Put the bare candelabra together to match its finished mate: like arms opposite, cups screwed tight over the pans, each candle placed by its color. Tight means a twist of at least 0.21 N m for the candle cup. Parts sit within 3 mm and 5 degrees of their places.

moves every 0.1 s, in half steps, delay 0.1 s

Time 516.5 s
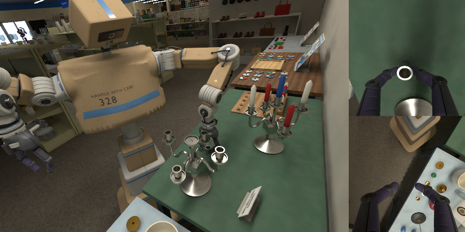C531 R381593344500600500598499480036t500473646i500526646e328513354 L524652409499600500583500444023t500516645i500477646e553550442

L499482501
L499470501
L500458503
L500444503
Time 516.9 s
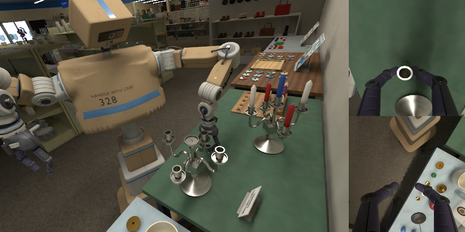C531 R381593344500600500598499480036t500473646i500526646e328513354 L524648409499600499583500444023t500516645i500477646e553548443

L500432503500498500500
L498422504501492499500
L500410506501488499500
L498402507500486500500e496440522
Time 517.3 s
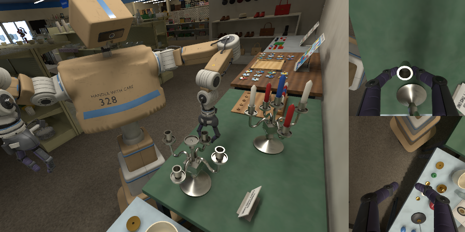C531 R381593344500600500598500480036t500473646i500526646e328513354 L524634410500600499585500447023t500516645i500477646e553541447

L498398507501484501500e490430525
L497402505501480501500e485428522
L498406504503476500500e482436522
L497418500503472500500e478440514
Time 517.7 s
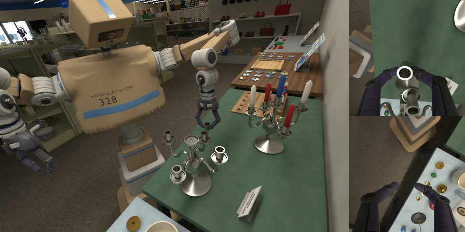C531 R381593344500600500598500480036t500473646i500526646e328513354 L524614411500600499591500459023t500516645i500477646e552527453

L495432497501466501500e478450509
L495438494500462500500e481458506
L495440494500462500500e480460505
L495440494501462501500e474456504
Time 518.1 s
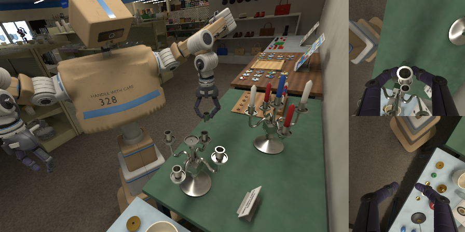C531 R381593344500600500598500480036t500473646i500526646e328513354 L524600410500600499598500482023t500516645i500477646e548517456

L495442494501462501500e476460503
L492448488500462500500e473464497
L487454482500462500500e469464490
L483466472500462500500e470472476
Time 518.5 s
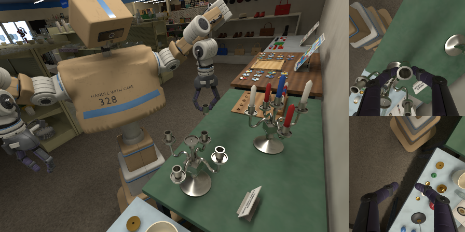C531 R381593344500600500598500480036t500473646i500526646e328513354 L522589408500600499600500509023t500516645i500477646e543508458

L481474466500462500500e474482465
L479480462500462500500e474488459
L478482461500462500500
L477482462500462500500
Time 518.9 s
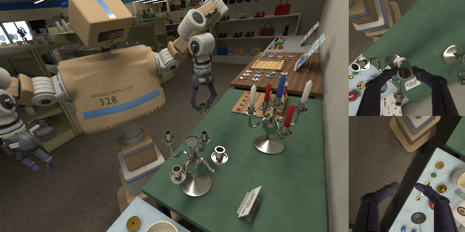C531 R381593344500600500598500480036t500473646i500526646e328513354 L518584399500600500592500540023t500516645i500477646e536503450

L478482463500462500500
L478484463499462501500e469488466
L477486462499462501500e464484468
L477490462500462500500e465490464
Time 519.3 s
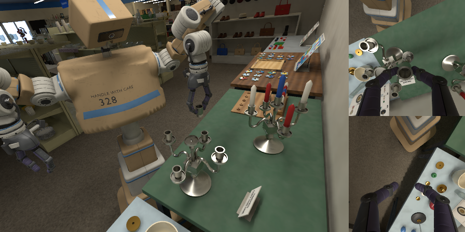C531 R381593344500600499598499480036t500473646i500526646e328513354 L514581392500600500579500561023t500516645i500477646e532501444

L478496461499464499500
L477500459497464500500
L477502459499462501500
L477504459499460501500
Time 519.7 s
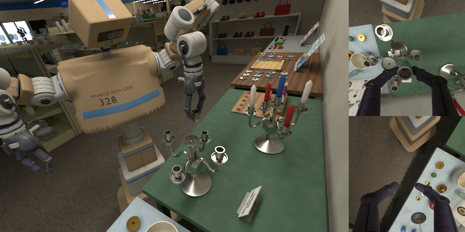C531 R381593344500600500598499480036t500473646i500526646e328513354 L509581383500600500560500580023t500516645i500477646e525501436

L477504459500462500500
L478504461499462499500
L479506462497464500500
L485512471497472500500
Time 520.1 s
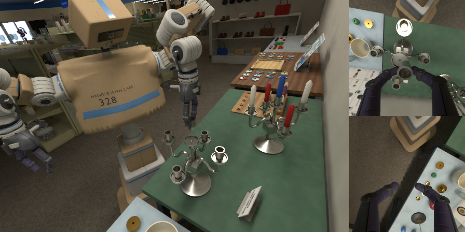C531 R381593344500600500598499480036t500473646i500526646e328513354 L504582374500600500536500593023t500516645i500477646e519503427

L491518481499482501500
L496524493500490500500
L499524501
L500516503
